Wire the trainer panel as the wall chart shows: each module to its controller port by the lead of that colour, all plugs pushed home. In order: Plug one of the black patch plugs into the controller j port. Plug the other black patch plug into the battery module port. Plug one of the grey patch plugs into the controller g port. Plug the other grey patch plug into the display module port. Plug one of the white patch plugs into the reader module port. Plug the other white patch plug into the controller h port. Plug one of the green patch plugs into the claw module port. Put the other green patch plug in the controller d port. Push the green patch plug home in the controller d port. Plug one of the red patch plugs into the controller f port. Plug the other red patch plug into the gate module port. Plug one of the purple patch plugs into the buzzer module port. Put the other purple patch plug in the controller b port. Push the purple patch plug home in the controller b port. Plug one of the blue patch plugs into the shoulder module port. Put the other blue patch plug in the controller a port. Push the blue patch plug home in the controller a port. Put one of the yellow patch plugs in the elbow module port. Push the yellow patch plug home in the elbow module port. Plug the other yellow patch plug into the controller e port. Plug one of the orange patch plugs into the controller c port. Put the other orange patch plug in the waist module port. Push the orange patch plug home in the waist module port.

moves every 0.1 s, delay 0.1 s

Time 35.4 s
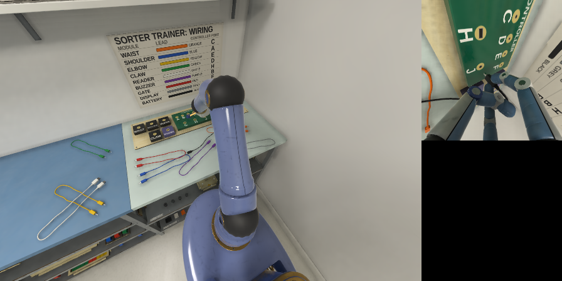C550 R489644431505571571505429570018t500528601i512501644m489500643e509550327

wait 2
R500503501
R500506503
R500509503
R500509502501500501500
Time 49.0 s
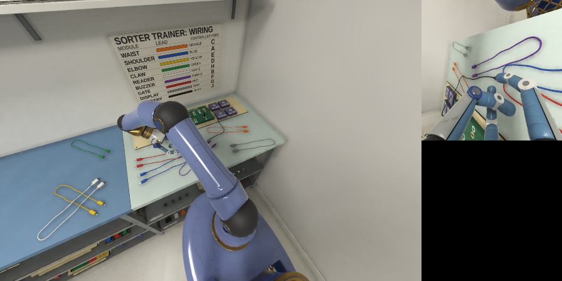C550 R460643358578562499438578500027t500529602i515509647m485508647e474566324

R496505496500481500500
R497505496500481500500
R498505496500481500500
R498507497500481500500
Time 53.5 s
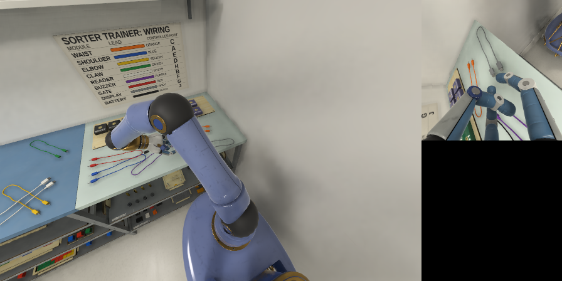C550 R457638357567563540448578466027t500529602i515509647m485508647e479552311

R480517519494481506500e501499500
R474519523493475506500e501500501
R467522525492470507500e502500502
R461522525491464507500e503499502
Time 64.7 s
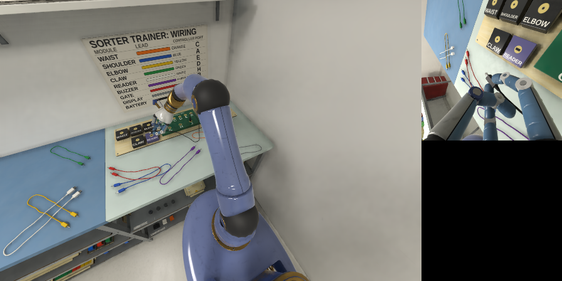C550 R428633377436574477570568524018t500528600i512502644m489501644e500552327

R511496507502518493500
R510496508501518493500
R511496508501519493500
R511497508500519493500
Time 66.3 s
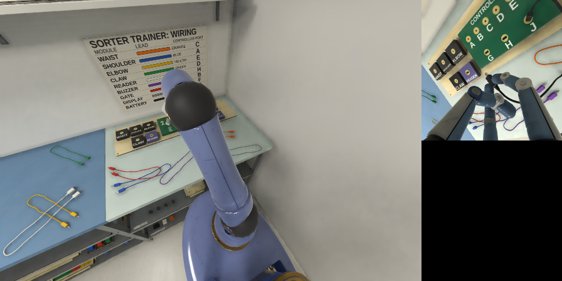C550 R448628391474594523569535436018t500528599i512502644m489501644e491542305

R511498508495518495500e474512499
R511498508495518496500e477514502
R511498509495519496500e478516505
R511499510494519496500e480517508
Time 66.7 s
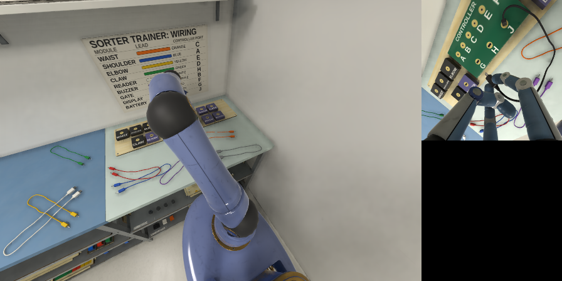C550 R453627395485597521551526418018t500528600i512502644m489501644e481547305

R511499510494518497500e485515512
R512500509494518498500
R512500509494518498500
R512500509493518498500
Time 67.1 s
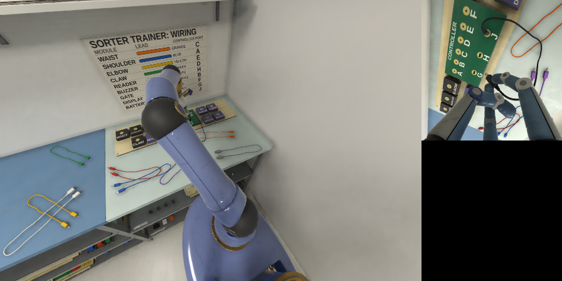C550 R458627399494599515527516405018t500528599i512502644m489501644e475553309

R512500508493518499500
R513500508494519500500
R513500508494519500500
R512500509493518500500
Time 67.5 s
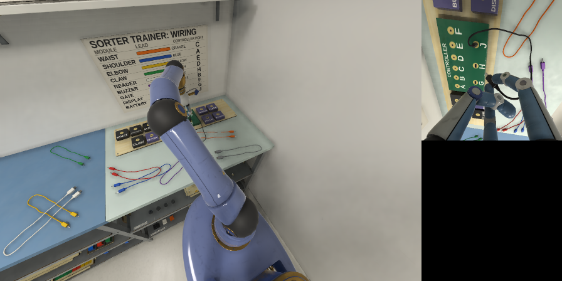C550 R463627402499600507501507400018t500528600i512502644m489501644e474559317

R512500510493518501500
R512499510494518502500
R513499509494518502500
R514500509494518502500
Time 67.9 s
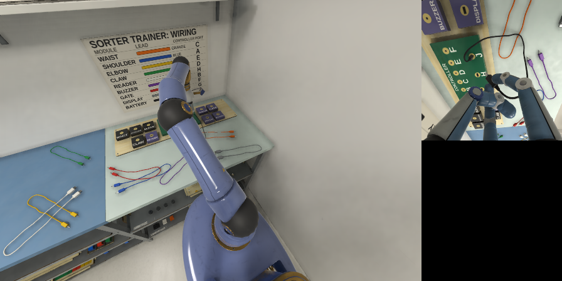C550 R468627406498600497471496404018t500528599i512502644m489501644e477566328

R514500510494519503500
R513500509494519503500
R513500508494518504500
R512501508495518504500
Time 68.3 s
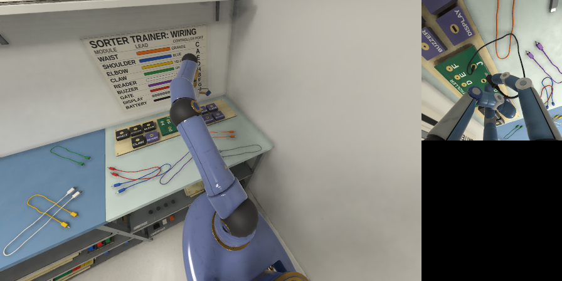C550 R473627409493599490449488415018t500528599i512502644m489501644e481570334

R513500509495518505500
R513500510495518505500
R513499510496518505500
R512499509496519505500
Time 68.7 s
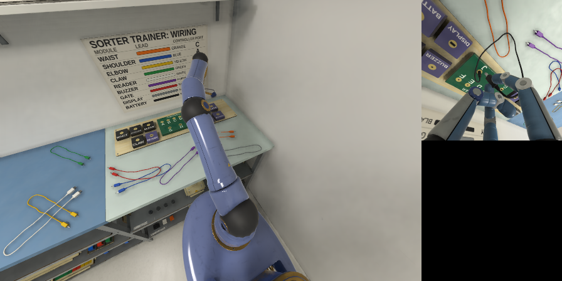C550 R478627413483598486430478432018t500528600i512502644m489501644e488574340

R512499509496519506500
R513500510497518506500
R514500509497518506500
R514500507498519506500
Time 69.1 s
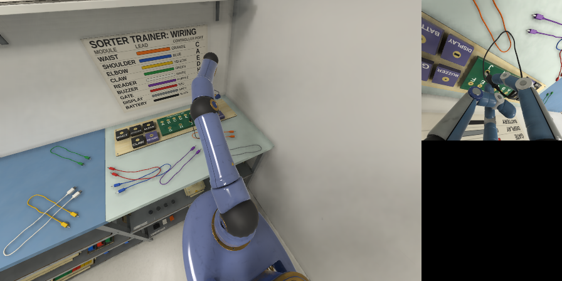C550 R483627418472595487416469455018t500528599i512502644m489501644e495575344

R514500507498519507500
R513500507499518507500
R514501508499518506500
R514501508499519506500e509491497
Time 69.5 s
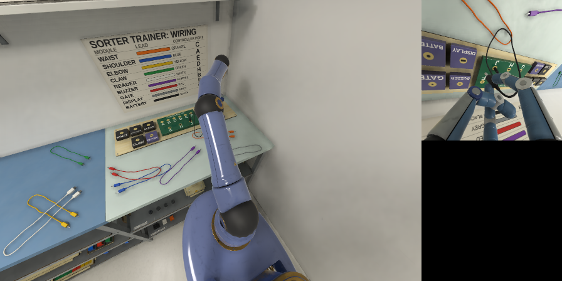C550 R488627421460592494411460479018t500528600i512502644m489501644e499573345

R514500507500519506500
R512500506500517506500
R507500504500510504500
hold
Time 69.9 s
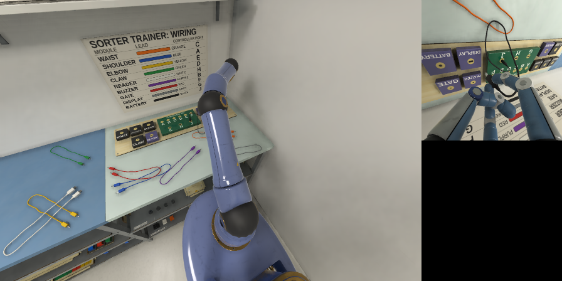C550 R493627424452588504412452503018t500528599i512502644m489501644e502570343

R500500501501501500500
hold
hold
hold
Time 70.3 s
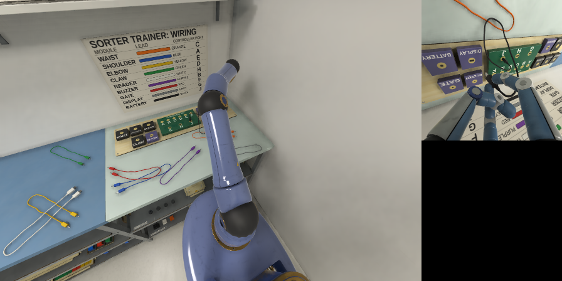C550 R494627425452587506413451504018t500528599i512502644m489501644e502569343

R505501502500507502500
R511502505500515505500
R514502507501519507500
R514502508502519506500
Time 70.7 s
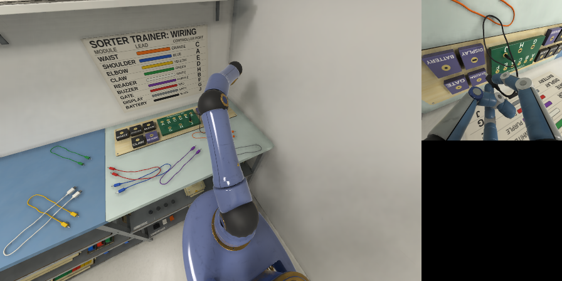C550 R496627426449585512416447515018t500528600i512502644m489501644e502568342

R513503507503518506500
R513503508503518506500
R513504508503519505500
R513505509503519505500
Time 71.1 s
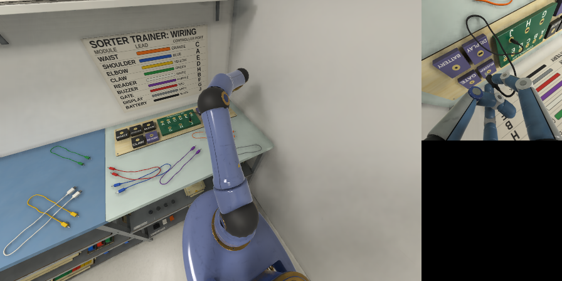C550 R502629430447579530428439535018t500528599i512502644m489501644e502564339

R515506509504519505500
R519510510504518504500
R521521513504517504500
R520531515504514503500
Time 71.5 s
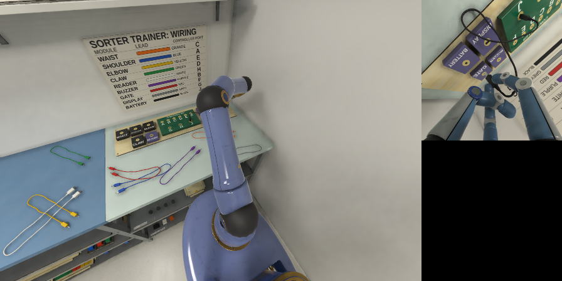C550 R509632435452574547444433548018t500528600i512502644m489501644e502562338

R514533511503509501500
R506528505
R502516501
R500506500500500500500
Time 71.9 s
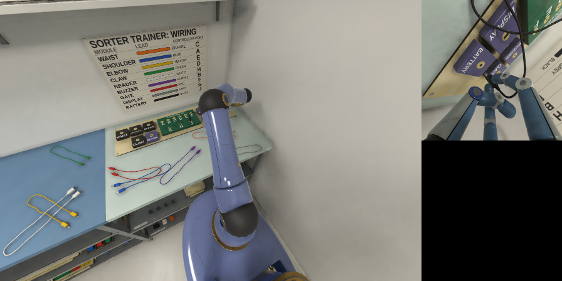C550 R514645439456571554451430552018t500528599i512502644m489501644e503567342

hold
R500500500
Rt500500501i489498497m513498494
Rt500500502i486496492m515497492
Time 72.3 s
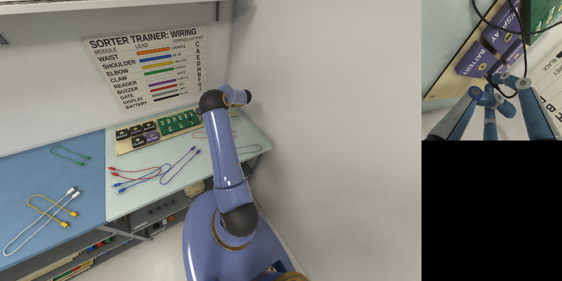C550 R514645439456571554451430552018t500528599i512502644m489501644e503567342

hold
Ri485496490
Rt500500498i485498492m515499492
Ri486498493
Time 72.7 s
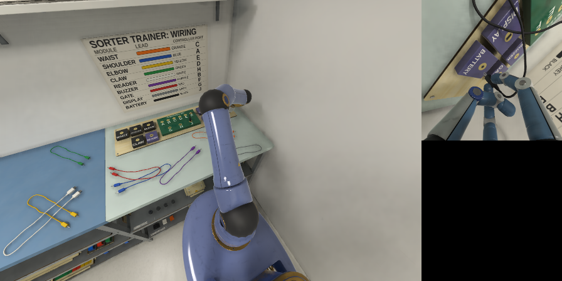C550 R514645439456571554451430552018t500528601i511501643m489499644e503568342

hold
hold
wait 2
R498502500
R496505500500500501500
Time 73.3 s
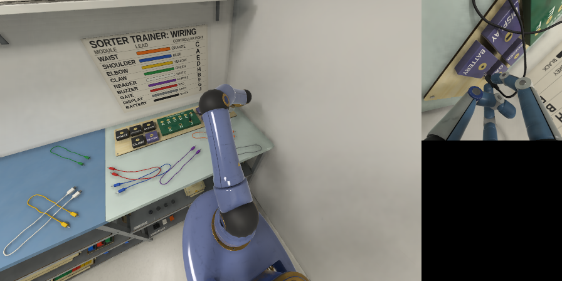C550 R514645439456571554451430552018t500528599i511501643m489499644e503568342

R496506499
R497505499499500501500
R498504499
R499505500
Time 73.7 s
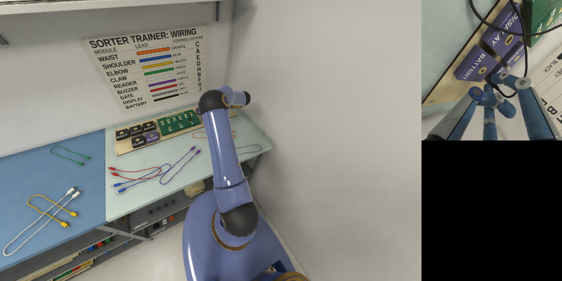C550 R512648439455571554452430552018t500528599i511501643m489499644e502568343

R499505500
R500504500
R500504499
R500504499
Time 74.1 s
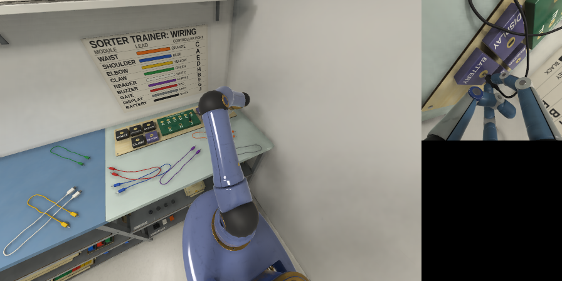C550 R512649439455571554452430552018t500528599i511501643m489499644e502569343

hold
R499503500
hold
hold
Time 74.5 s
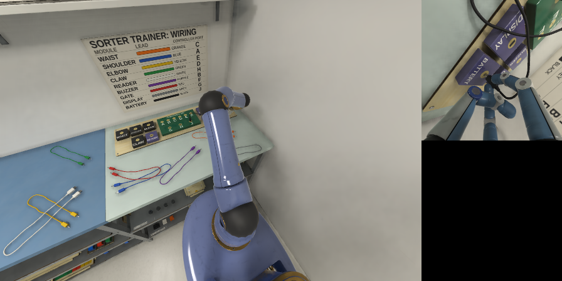C550 R512650439455571554452430552018t500528599i511502643m489500644e502569343

hold
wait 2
R499500501
R499497501
R500495502499500499500
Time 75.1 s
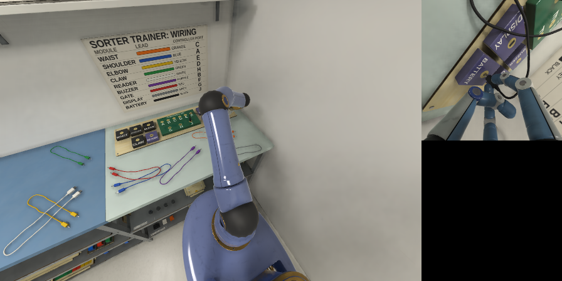C550 R512650439455571554452430552018t500528599i511502643m489500644e502569343

R501494503498500499500
R501498502
R501503501
R500505500
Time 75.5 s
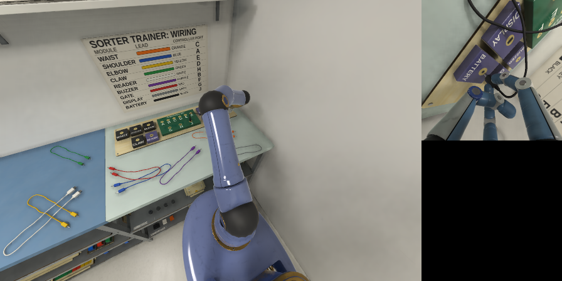C550 R512648440455572552451431554018t500528599i511501643m489500644e502569343

R500505500
R500504500
R500504500
hold
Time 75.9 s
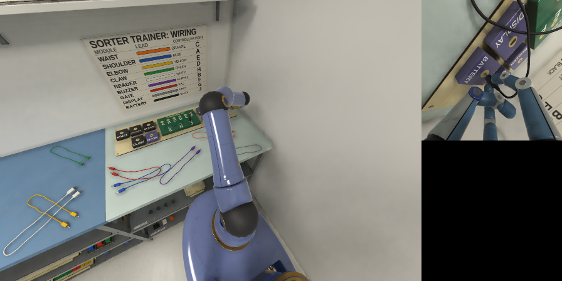C550 R513650440455572553451431554018t500528599i511501643m489500644e503570344

hold
hold
Rt500500502i485496492m515497492
hold
hold
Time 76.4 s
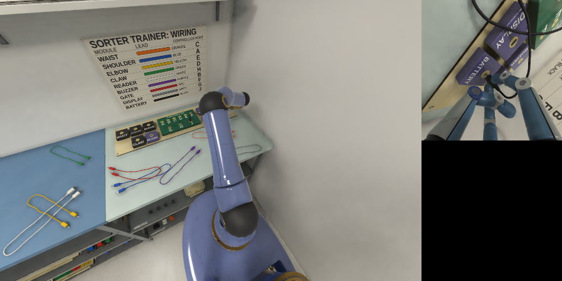C550 R513650440455572553451431554018t500528600i511501643m489500644e503570344

Rt500500501m515498492
Rt500500498
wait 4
R500503500
R500506500e497505502
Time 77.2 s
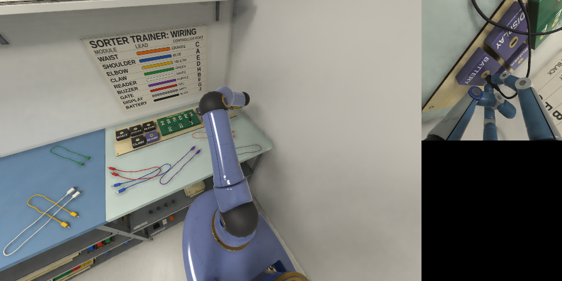C550 R513650440455572553451431554018t500528599i511501643m489500643e503570344

R500508500
R499509500
R500509500
R500510500
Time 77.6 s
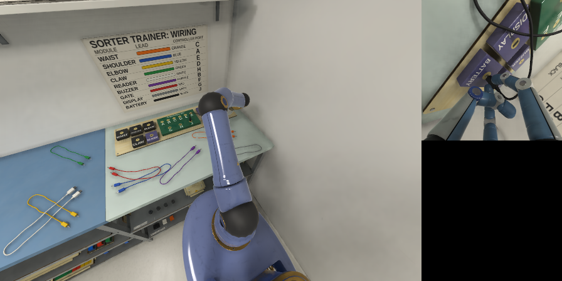C550 R513652440455572553452431553018t500528599i511502643m488500643e502571345

R499509499
R499509500
R499508500
hold
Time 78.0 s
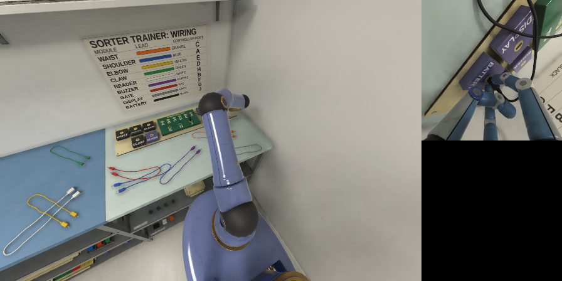C550 R513653439455572553451431553018t500528599i511502643m489501643e502572345

hold
R499500501
R499496501
R500496500
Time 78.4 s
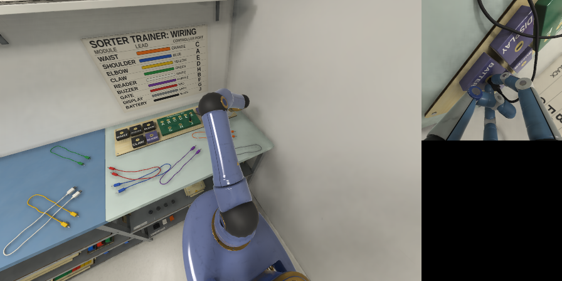C550 R513653439455572553451431554018t500528599i511502643m488501643e502572345

R500497500
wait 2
Ri503503499m497503499
Ri506504499m494504499
hold
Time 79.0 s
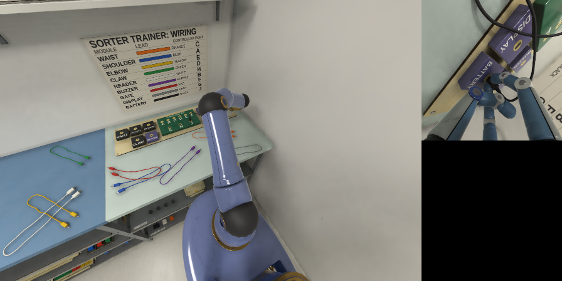C550 R513653439455573552451431554018t500528599i512500643m488499643e502571344

Rt500500501i506504499m494504499
Ri505505502m495506502
Rt500500502i502505504m498506504
Rt500500502i498503503m503504503
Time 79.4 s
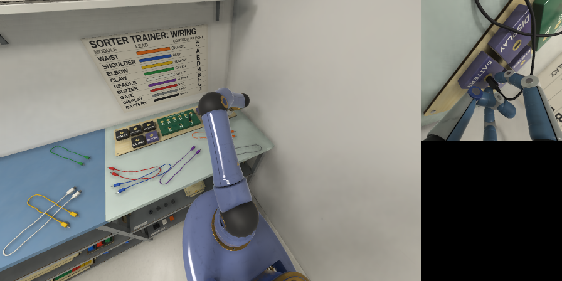C550 R513652439455572552451431554028t500528600i518505642m482504642e502571344

Rt500500502i497502502m503502502
Ri498501501m502501501
hold
Ri500501501m500501501
hold
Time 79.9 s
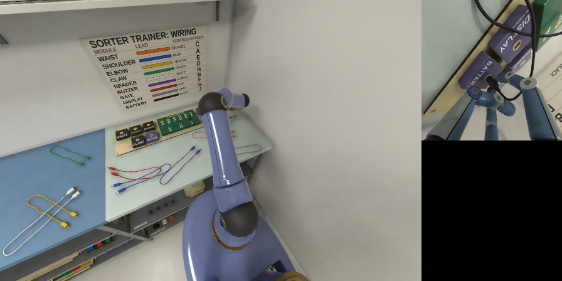C550 R513652439455572552451431554029t500528602i517510646m483510646e502571344

R501499499
R504492495
R509484491m501500500
R513475486
R516470483
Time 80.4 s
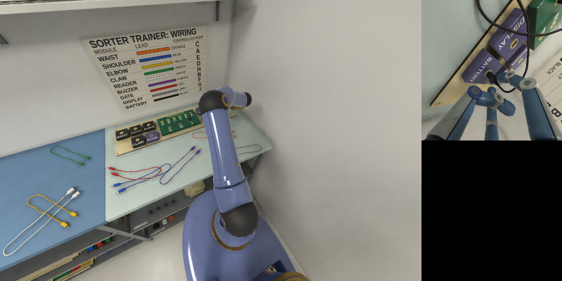C550 R515648436455572553451431554029t500528602i517510646m483510646e502569343

R516468481
R514470483
R510474488
R507479493
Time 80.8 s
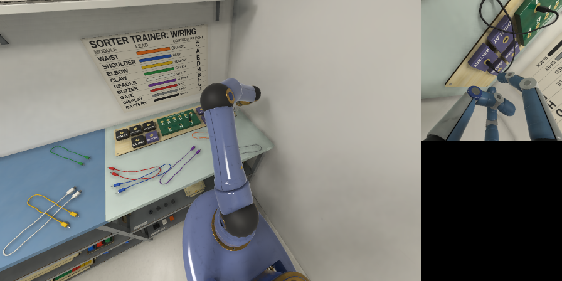C550 R521635429455572553452431554029t500528602i517510646m484510646e505560336

R503488497
hold
hold
hold
B500501500
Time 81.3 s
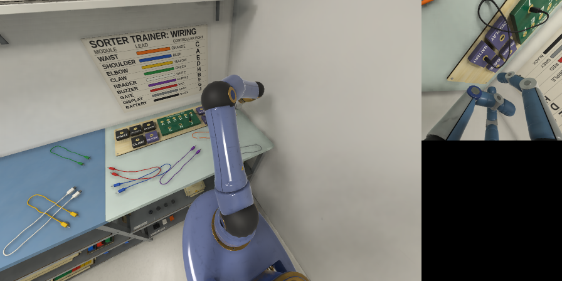C550 R522631428455572552451431554029t500528602i517510646m484510646e506557334

B500506500
B500514500
B500524500
B500534501
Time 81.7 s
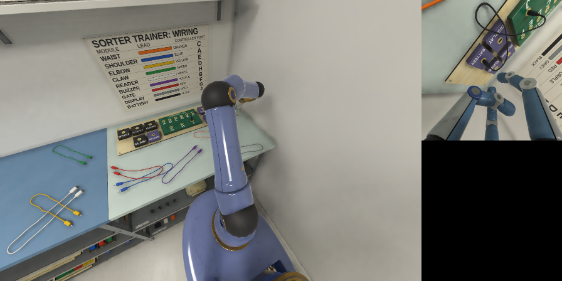C550 R522631428455572552451431554029t500528602i517510646m484510646e507557334

B500542501
B499548501
B499553500
B499555500
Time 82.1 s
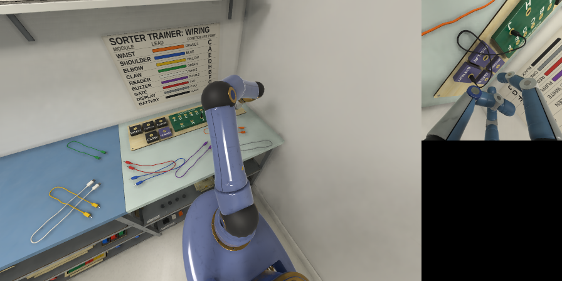C550 R522631428455572552451431554029t500528602i517510646m484510646e508557335

B500556501
B500554501
B500551501
B499545501
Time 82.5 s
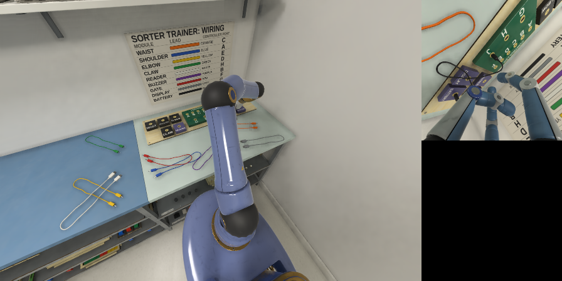C550 R523631428455572552451431554029t500528602i517510646m484510646e508557335

B499537501
B500528500
B500518500
hold
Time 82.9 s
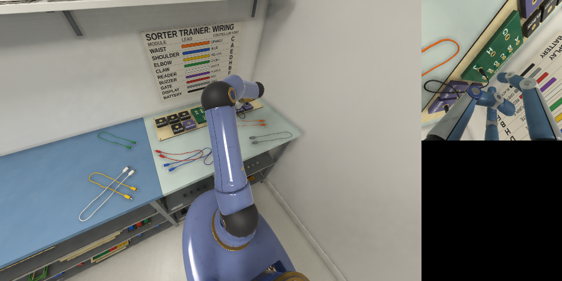C550 R523631428455572553451431554029t500528602i517510646m484510646e507557334

hold
hold
hold
hold
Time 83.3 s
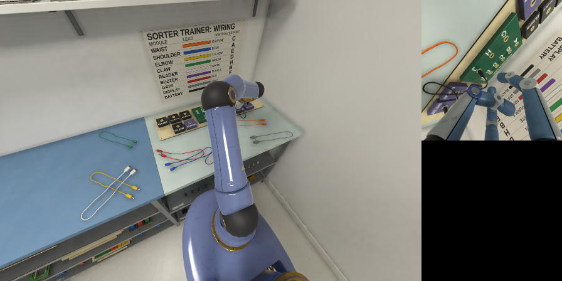C550 R523631428455572552451431554029t500528602i517510646m484510646e506557334

hold
hold
R500500500500499499500
R501501499501497498500
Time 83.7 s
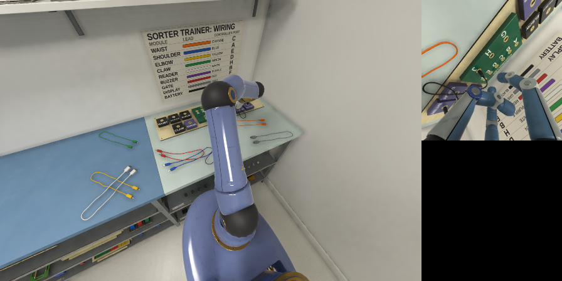C550 R523631428455573552451431554029t500528602i517510646m484510646e506557334

R502502499502493496500
R504504498504490494500
R506506498505486493500
R507507497506482491500
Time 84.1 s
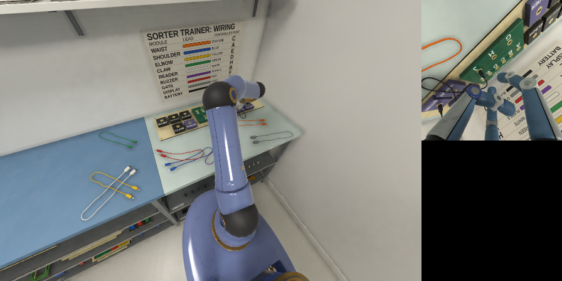C550 R524632427455573550441433545029t500528602i517510646m484510646e506557335

R508508497507479489500e512504506
R509509495509475488500e514504506
R512509494510472487500e516506507
R514510493511469487500e517507508
